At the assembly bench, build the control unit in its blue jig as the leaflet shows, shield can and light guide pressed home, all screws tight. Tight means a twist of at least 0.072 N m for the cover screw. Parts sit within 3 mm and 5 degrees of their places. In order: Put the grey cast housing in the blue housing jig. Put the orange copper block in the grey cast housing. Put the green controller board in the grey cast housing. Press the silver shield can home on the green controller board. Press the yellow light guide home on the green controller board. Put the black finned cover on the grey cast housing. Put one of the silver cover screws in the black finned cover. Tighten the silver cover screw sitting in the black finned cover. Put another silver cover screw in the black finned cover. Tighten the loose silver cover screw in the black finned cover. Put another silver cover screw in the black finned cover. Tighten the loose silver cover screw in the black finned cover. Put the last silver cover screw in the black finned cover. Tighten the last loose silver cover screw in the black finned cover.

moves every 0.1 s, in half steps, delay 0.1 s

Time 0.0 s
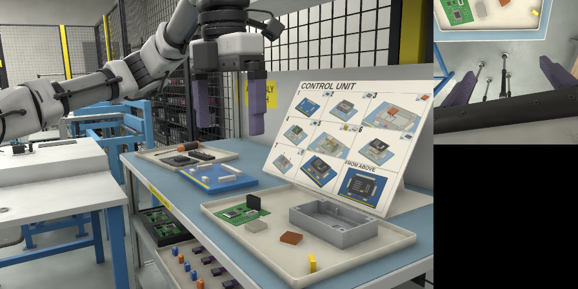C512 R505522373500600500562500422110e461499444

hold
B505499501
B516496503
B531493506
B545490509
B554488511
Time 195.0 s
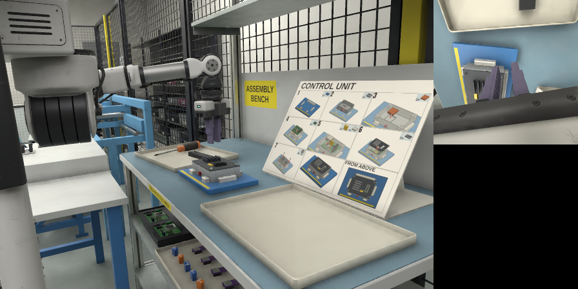C512 R495553515500600500557500583020e410503485

R450502620502404500500
R450502620502404500500
R452504618502404502500
R455504612502406500500
R465512591502422500500
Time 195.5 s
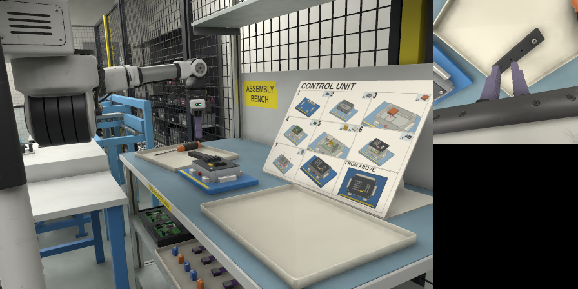C512 R482554546499600500471500596020e415503486

R475522566500442500500
R488540537500468500500
R496550520
R499546508
R500536502502500500500
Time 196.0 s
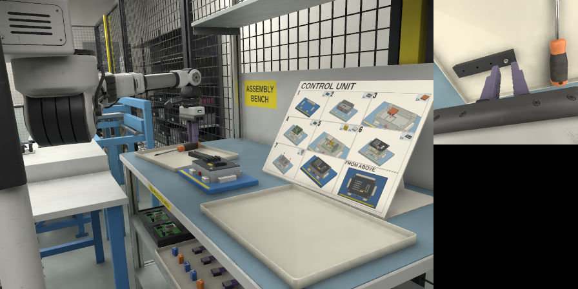C512 R478563556499600499446500584020e420508488

R500522498
hold
hold
R500500500
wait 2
R500506498
R500514498
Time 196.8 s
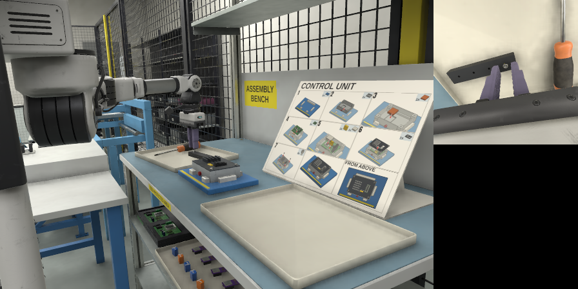C512 R478566556499600500446500584020e419509488

R498516498
R500512500500500500480
R500506500
R500502500500502500500
hold
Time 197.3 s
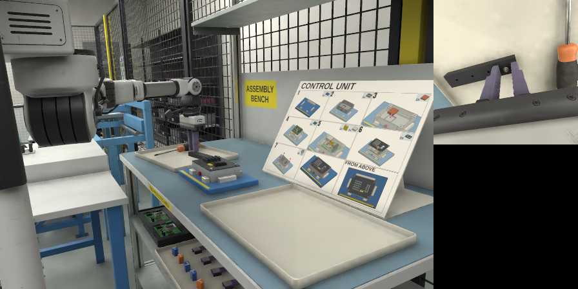C512 R478569556499600500446500584013e418510488

hold
hold
hold
hold
R500484498
R498462496
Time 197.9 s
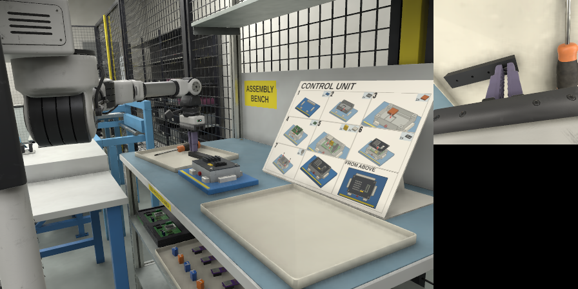C512 R478568556499600500446500584008e418510488

R497438486
R499428474500496500500
R500438458500474500500
R503458446500450500500e463482488
R504478438498424500500
